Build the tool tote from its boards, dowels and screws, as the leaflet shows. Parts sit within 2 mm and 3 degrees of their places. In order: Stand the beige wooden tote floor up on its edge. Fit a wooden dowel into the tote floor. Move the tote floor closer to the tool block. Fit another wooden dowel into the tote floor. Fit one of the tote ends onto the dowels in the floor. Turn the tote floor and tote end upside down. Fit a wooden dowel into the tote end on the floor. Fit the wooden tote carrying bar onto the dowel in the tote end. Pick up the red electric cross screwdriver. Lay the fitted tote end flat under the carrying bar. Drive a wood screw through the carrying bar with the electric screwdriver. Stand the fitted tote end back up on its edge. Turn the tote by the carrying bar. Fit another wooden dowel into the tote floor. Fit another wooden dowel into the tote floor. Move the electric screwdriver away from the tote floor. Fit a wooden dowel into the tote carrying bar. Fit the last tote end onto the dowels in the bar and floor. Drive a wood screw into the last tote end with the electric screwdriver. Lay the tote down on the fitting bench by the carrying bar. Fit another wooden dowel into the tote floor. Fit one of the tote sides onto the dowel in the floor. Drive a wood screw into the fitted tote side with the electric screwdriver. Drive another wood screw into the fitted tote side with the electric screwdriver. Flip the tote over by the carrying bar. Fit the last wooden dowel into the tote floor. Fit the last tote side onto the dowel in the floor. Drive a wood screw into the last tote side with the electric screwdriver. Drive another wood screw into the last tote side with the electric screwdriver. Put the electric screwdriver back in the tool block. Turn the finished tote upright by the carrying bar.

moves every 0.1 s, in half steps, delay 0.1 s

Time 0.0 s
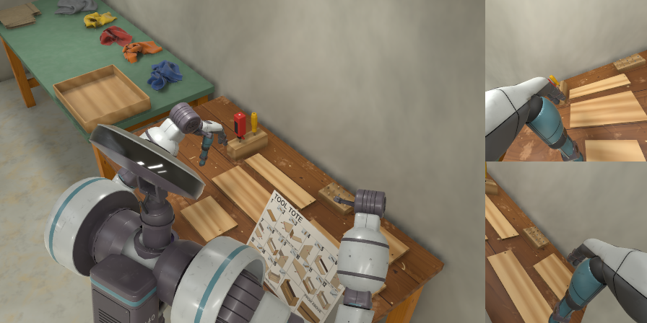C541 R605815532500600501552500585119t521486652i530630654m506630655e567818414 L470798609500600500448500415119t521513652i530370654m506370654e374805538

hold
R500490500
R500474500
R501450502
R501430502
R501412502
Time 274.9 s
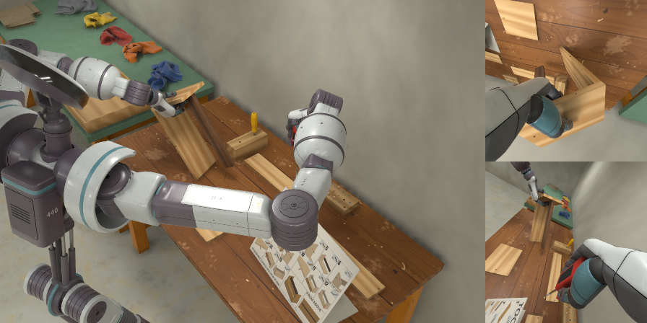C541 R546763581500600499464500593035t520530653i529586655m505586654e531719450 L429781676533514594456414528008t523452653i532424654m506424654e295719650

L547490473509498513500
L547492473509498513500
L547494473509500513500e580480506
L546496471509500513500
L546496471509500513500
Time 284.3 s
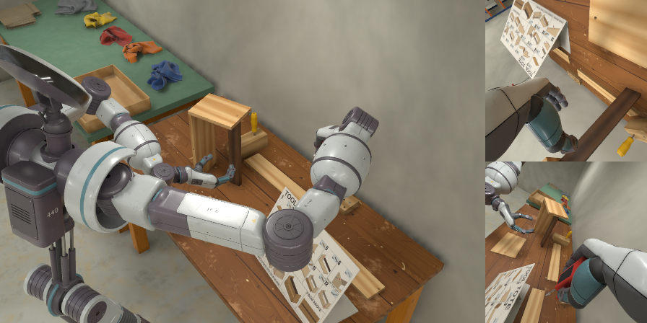C541 R568763558500600501464500593035t521530653i528585654m506586654e527722438 L475813606549504587416473548072t521488653i530396654m506396654e354757645

L481528541487506465500e422550497
Rt504546481m500484495 L484524539490506469500e435542494
L495518537494504480500e458524498
L508508535498502489500e481504500
L508502521
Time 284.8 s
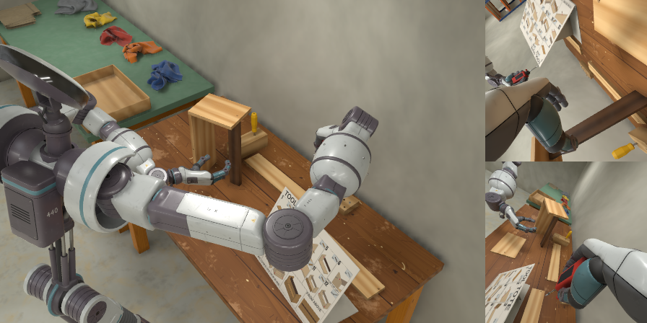C541 R568763558500600501464499593035t520530653i528586654m505586654e527722438 L473818616552500585415499552072t521488653i530396654m506396654e337768645

L504502510
hold
hold
hold
hold
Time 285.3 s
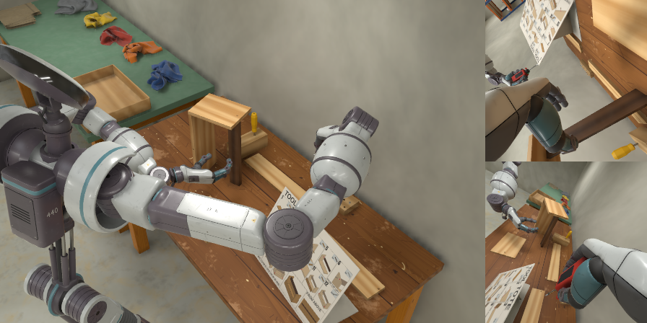C541 R568763558500600501464500593035t520530653i528586654m504586654e527722438 L473818618552500585415500552072t521488653i530396654m506396654e337768645

L507498515500502500500
L517496530
L526494545e505480508
L531498552e512480507
L532500553e510482505
L532500553e509486504
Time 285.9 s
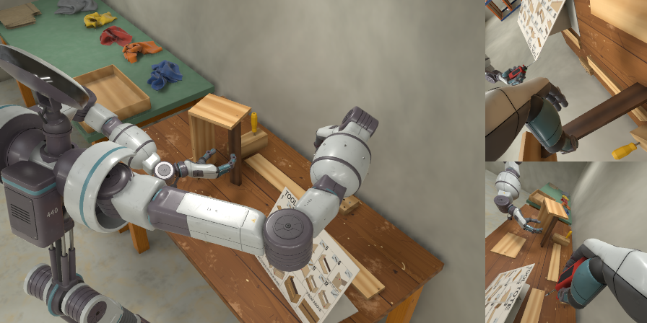C541 R568763558500600500464500593035t520530653i528586654m504586654e527722438 L479818627553500585415500553072t521488653i530396654m506396654e338764646

L531498552e511486502
L531498552e511488502
L527498542
L520500532
L510500515
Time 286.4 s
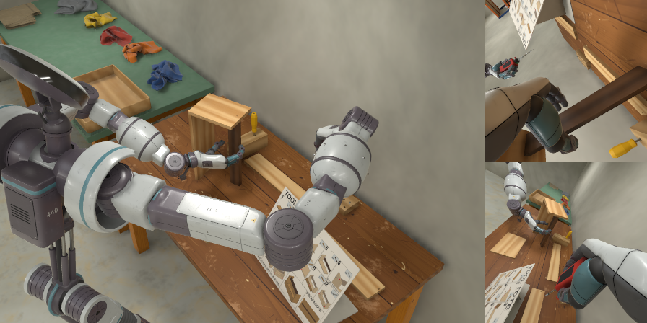C541 R568763558500600500464500593035t520530653i528586654m504586654e527722438 L487818639553500585415500553072t521488653i530396654m506396654e341762646

hold
L497500499
hold
hold
hold
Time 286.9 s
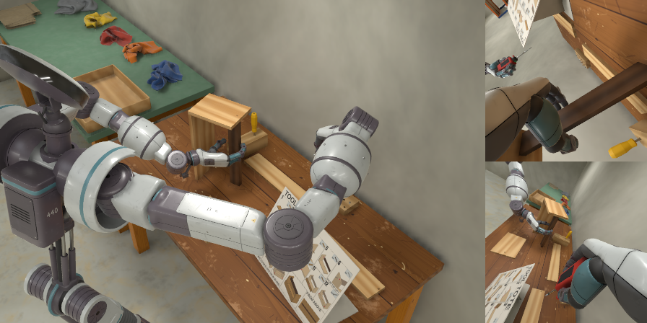C541 R568763558500600501464500593035t520530653i528586654m504586654e527722438 L488818641553500585415500553072t521488653i530396654m506396654e341762646

Lt500494500i500504500m500503500
Lt500493500i500505500m500505500
Li500505500
Lt500495500i500505500m500505500
Li500505500m500505500
Lt500497500i500505500m500505500
Lt500497500i500499500m499500500
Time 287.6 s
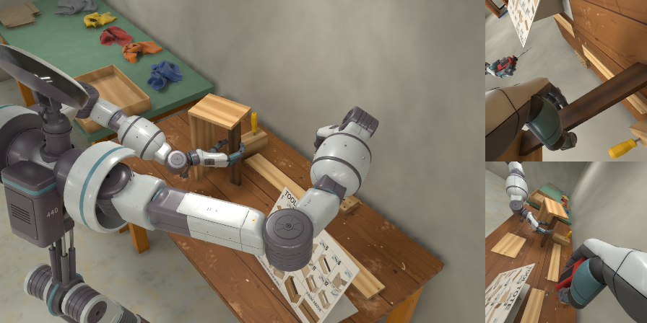C541 R568763558500600501464500593035t520530653i528586654m504586654e527722438 L488817641553500585415500553057t521480653i530403655m506403654e341762646

Rt503546481i502467487m501484494 Lt500497500i500499500m500499500
Lt500496500
hold
Rt505546481i498469488 Lt500496500
Lt500497500
